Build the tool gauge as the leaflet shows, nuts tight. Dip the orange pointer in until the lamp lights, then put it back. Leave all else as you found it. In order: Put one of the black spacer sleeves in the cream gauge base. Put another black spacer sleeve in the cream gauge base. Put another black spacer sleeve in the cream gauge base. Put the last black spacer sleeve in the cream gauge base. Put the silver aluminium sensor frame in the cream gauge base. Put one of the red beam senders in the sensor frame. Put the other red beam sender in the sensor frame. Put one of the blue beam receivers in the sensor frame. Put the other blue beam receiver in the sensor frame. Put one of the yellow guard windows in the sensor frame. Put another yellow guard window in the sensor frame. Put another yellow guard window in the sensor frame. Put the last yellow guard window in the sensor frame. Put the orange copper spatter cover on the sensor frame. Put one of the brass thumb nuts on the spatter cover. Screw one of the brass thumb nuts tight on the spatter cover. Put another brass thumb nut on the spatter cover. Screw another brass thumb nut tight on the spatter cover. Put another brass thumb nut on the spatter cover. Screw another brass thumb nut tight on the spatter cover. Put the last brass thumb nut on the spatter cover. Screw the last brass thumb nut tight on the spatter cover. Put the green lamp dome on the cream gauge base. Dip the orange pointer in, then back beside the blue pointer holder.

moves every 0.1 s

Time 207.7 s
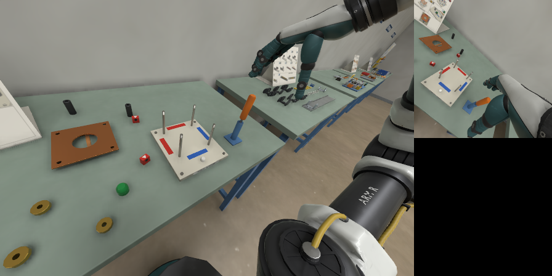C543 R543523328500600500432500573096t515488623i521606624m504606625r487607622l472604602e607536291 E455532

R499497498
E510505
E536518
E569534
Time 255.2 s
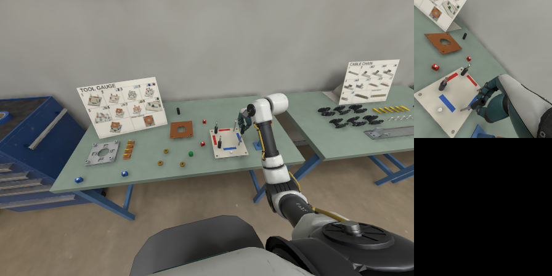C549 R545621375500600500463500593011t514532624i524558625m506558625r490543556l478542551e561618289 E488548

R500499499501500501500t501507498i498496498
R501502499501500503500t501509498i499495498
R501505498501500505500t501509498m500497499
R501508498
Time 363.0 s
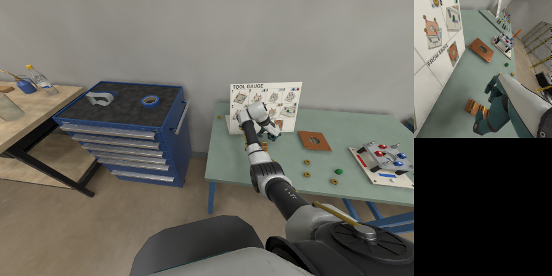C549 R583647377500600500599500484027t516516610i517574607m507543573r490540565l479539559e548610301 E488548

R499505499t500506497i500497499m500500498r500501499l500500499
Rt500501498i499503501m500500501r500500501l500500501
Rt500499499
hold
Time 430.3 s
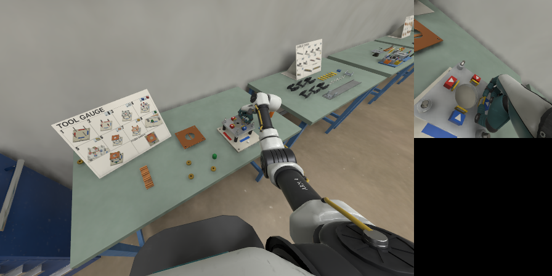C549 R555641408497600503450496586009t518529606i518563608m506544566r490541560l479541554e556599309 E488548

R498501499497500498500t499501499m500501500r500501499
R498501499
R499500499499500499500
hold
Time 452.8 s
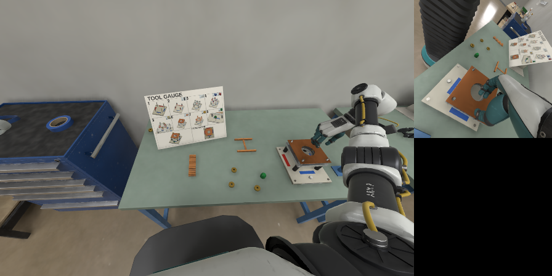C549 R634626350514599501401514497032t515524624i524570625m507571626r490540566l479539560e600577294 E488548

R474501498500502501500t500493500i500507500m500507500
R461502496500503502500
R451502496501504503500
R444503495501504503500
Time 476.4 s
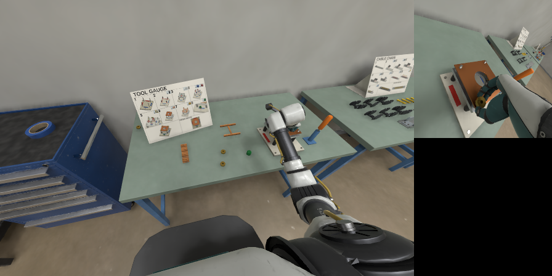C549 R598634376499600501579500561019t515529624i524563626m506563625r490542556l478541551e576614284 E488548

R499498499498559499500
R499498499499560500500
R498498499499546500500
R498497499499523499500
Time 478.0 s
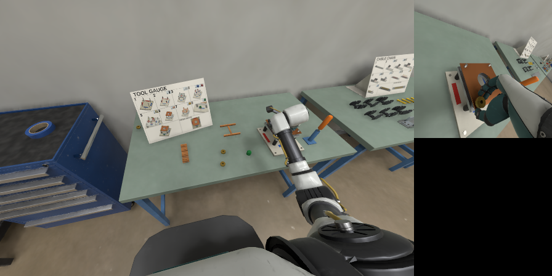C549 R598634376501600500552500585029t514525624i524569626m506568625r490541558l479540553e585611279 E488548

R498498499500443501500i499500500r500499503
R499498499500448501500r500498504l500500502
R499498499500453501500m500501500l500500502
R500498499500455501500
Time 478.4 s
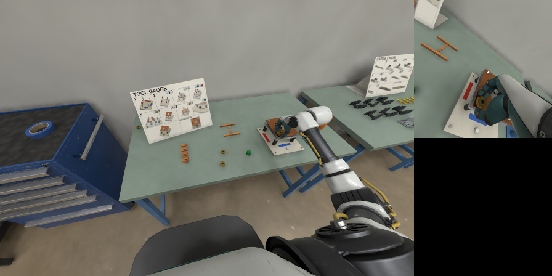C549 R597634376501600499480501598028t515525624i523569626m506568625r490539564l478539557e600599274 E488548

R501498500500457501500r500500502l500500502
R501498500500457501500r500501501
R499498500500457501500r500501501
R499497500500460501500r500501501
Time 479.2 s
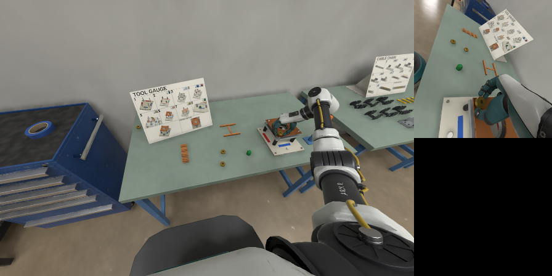C549 R597634376500600500406500533029t515525625i523569626m506569625r490540566l478539559e588589299 E488548

hold
hold
Rt500504500i500495500m500496500
R499499498500502500500t500506500i500493500m500495500
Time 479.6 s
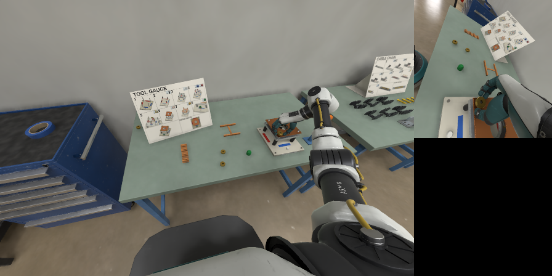C549 R597634376500600500405500533027t515526625i523567626m506568626r490540566l478539559e587588300 E488548

Ri500493500m500495500
R499498498500502500500t500500499i500498500m500494500
R499498498500503499500t501506499i500495499m500498499
R499499498500506499500t502514496i499492497m500495497r500500498l501500498
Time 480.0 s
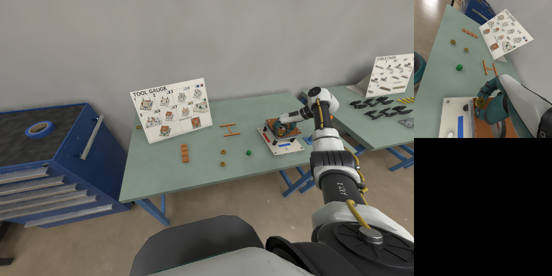C549 R597634376500600500406500535023t514526625i524564626m506564626r490540566l478539559e588589299 E488548

R500499498500519499500t502522494i498489496m499493496r500500497
R500498498500532500500t503523493i498489496m499491496r500500497l501501497
R500498498501539500500i498488496r500500497
R499498498501542500500t504521494r500500497l501501498
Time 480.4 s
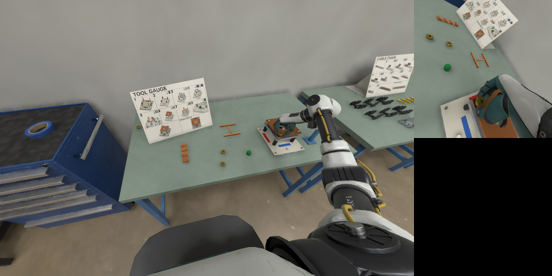C549 R598634376501600499426501568020t513529624i524564626m506563625r490540563l479540556e597594286 E488548

R498498498501543500500t504520494r500500497l500500498
R498498498501543501500
R498498499501544500500t505520494r500501497l500500498
R498498499501544500500
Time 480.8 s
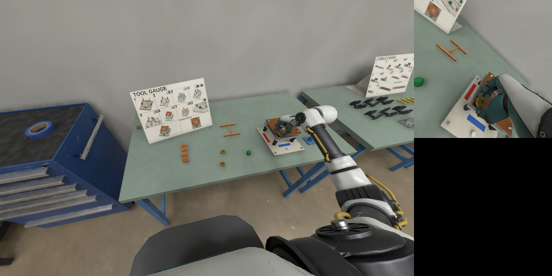C549 R597634376500600499478501597020t513529624i524564626m506564625r490540559l479540554e601598274 E488548

R498498499501548500500r500501497l500501498
R499498499500553500500
R499498499500557499500
R499498499500559499500i498487496r500501499l500501499
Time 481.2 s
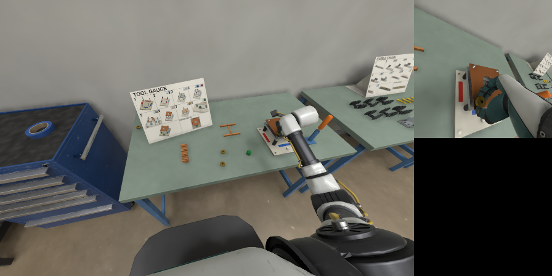C549 R598634376499600500538500593020t514529624i524564626m506564625r490541557l478541552e587610277 E488548

R499498499500559499500
R499498499499560499500
R498498500499561499500
R498498500499560499500
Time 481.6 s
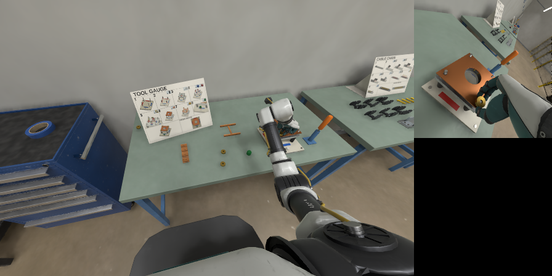C549 R598634376499600500594500535019t514529624i525563626m506563625r490542556l478542551e565612294 E488548

R498497499500545499500
R498497499500523499500t506521493r499501499
hold
hold
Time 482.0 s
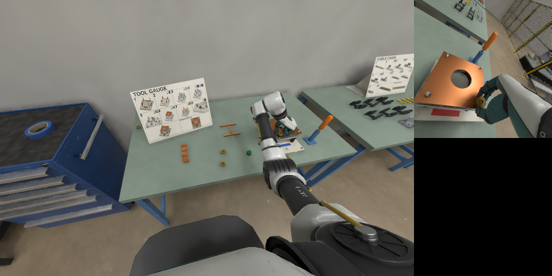C549 R598634376500600500599500484019t514529624i525563626m506563625r490543556l478542551e559606302 E488548

hold
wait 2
R499497500
hold
hold
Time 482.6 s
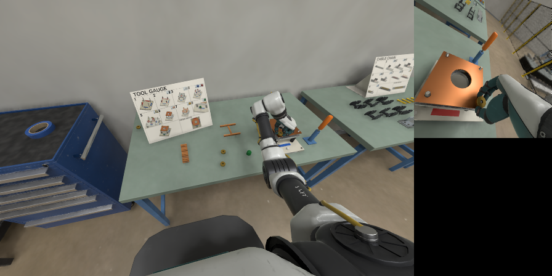C549 R598634376500600500599500484019t515529624i525563626m506563625r490543556l478542551e558606303 E488548

R499497500500497500500t503514496i498490497m500494498
R499496500500491500500t501504499i499497499m500498499
R499496500500473500500t500499500i500501500m500501500
R500496500500454500500t500497500i500503500m500503500
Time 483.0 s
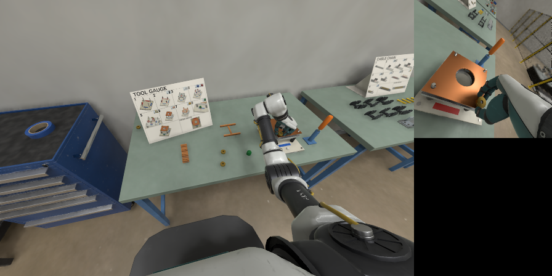C549 R598634376500600499600500509023t515527624i525565626m505565625r490543556l478542551e560609299 E488548

R500497499500443500500t500496500i500504500m500503500
R500497498500441500500
R499498498500440500500t500499500i500503500r500500501
R499498498500440500500t500501500r500499502l500500503
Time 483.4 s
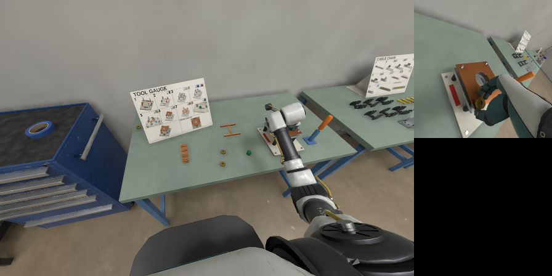C549 R598634377501600499561500579029t515524624i525569626m505568625r490543556l478542551e579613283 E488548

R498498498500441501500i499500500m501500500r500498506l501498505
R498498499500443501500r500499504l501497504
R498498499500447501500i499499499r501497504l501498504
R499498499500453501500m500501500r500498503l500499504
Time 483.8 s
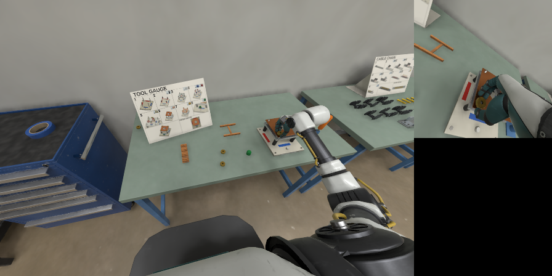C549 R597634376502600499488501599028t515525624i524568625m506568625r490540562l479539557e598602274 E488548

R500498499500456501500r500499503l500500503
R501498500500457501500
R501498500500457501500r500501502
R500498500500458501500
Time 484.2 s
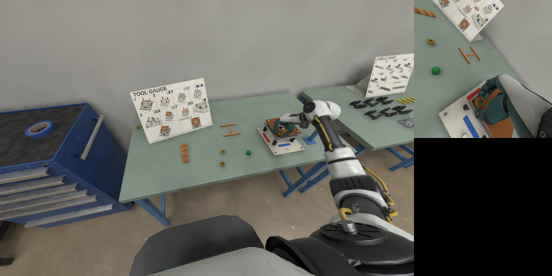C549 R598634377501600500439501580028t515525624i524568625m506569625r490540565l478539559e599595281 E488548

R499497499500460501500
R498498499500461500500r500500501
R498498499500468500500
R497498498500481500500
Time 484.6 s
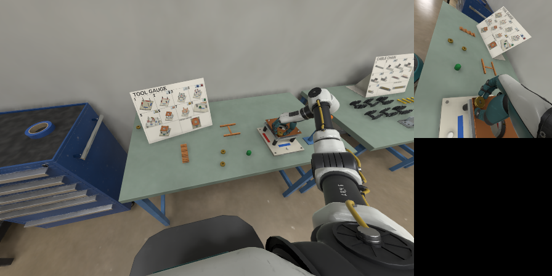C549 R597634377500600500406500535028t515525624i524568625m506569625r490540566l478539559e589590298 E488548

hold
hold
hold
hold
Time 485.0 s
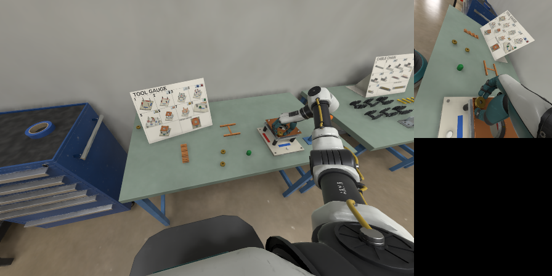C549 R598634376500600500406500533029t515525624i524568625m506569625r490540566l478539559e588588300 E488548

hold
hold
hold
hold
R499498497t500506500i500496500m500495500
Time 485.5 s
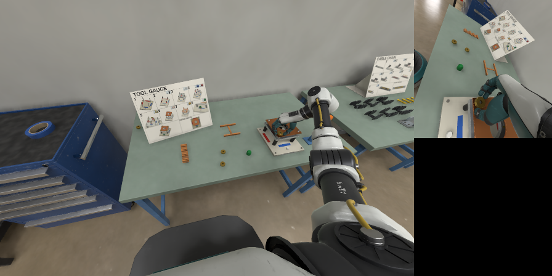C549 R597634376500600500406500533029t515525624i524568625m506569625r490540566l478539559e588588300 E488548

R498499497500501500500
R498499497500502500500t500501500i500496500m500495500
R498498498500502500500t501502499i500501500m500499499
R498498498500503500500t502511497i500498499m500497498r500500499
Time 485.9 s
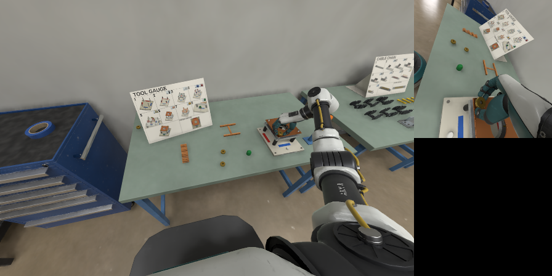C549 R597634376500600500406500535024t514526625i524565625m506565625r490540566l478539559e588589299 E488548

R499499498500506500500t502519495i499494498m500494497r500500497l501500497
R499498498500518500500t503523493i499491498m500491497
R499498498500532500500r500500497
R498498498500539500500t504520494r500500497l501501498
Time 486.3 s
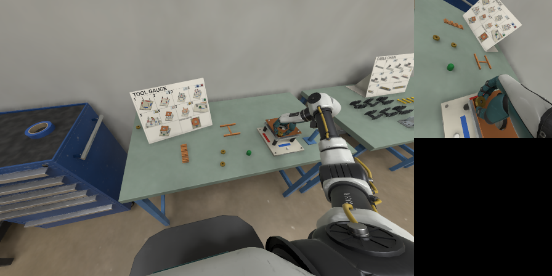C549 R598634376501600499422501562020t513529624i524564625m507564625r490540562l479539556e594593290 E488548

R498498498501542500500l501501498
R498498498501543500500m499490496r500500497l500501498
R497498498501544501500i498492497l500500498
R497498499501544501500r500501497l500500498
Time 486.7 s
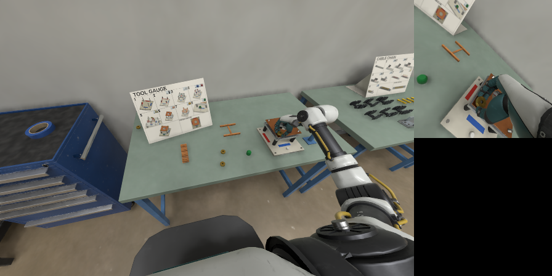C549 R597634376500600499471500596020t513529624i524564625m506565625r490540559l479540553e601596275 E488548

R498498499501543500500
R498498499500547499500t505519494r500501498l500501498
R498498500500552499500
R498498500500557500500
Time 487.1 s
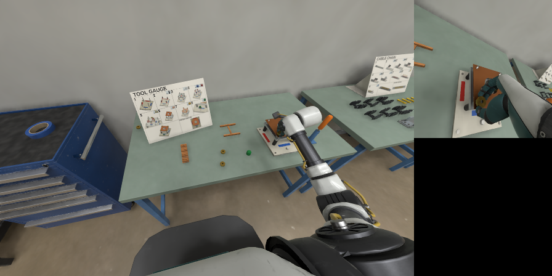C549 R597634376500600500537500593020t514530624i523565625m506565625r490541557l478541551e593607275 E488548

R499498500500559500500r499501499l500501499
R499498499499560499500
R499498499499560499500
R499498500499560499500i499490497r500502499
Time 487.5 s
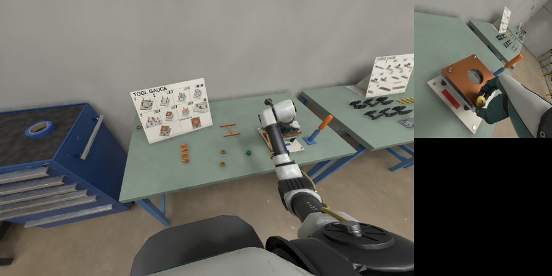C549 R598634376499600501594501535020t515529624i523565625m506564625r490542556l478542551e570614289 E488548

R499498500499559499500
R498498499499545499500
R498497499499523499500
R499497498
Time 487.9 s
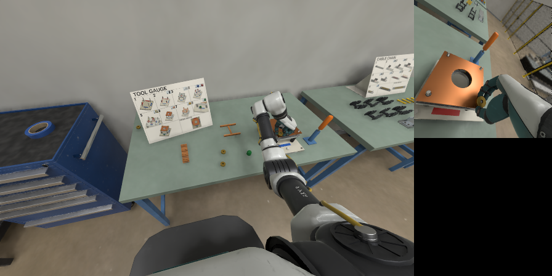C549 R598634376500600500599500485020t515529624i524564625m506564625r490543555l478542550e559606302 E488548

hold
Rt503513497i499494499m500494498
hold
hold
Rt502514496i498493498
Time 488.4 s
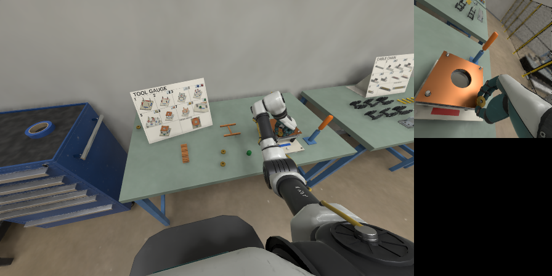C549 R598634376500600500599500485021t515529624i524565625m506564625r490543555l478542550e559606302 E488548

R500498499
hold
hold
R500497499500497500500t501510498i499495499m500496499
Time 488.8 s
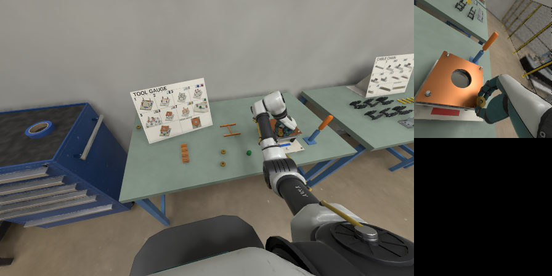C549 R598634376500600500599500485021t515529624i523565625m506564625r490543555l478542550e559606303 E488548

R500496499500491500500t500503500i500499500m500499500
R500496499500473500500t500499500i500501500m500501500
R500497499501454500500t500497500i500503500m500503500
R499498498501443500500
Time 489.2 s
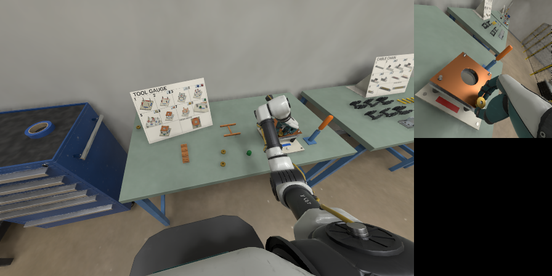C549 R598634376500600500595500530026t515526625i523567625m506567626r490543555l478542550e565611295 E488548

R499498498500441500500i500501500
R499497498500441500500
R499498499500440500500r500499502l500499501
R498498499501441501500r500498506l501498505
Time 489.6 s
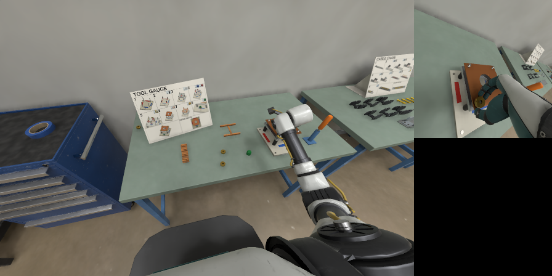C549 R598634376501600499542501591028t515525625i523568625m506568626r490542557l478541551e585611279 E488548

R498498499501444501500i500501500r500499504l500498504
R498497499501448501500r500499506l501499506
R499497499500452501500r500499505
R500498500500456501500l501499504
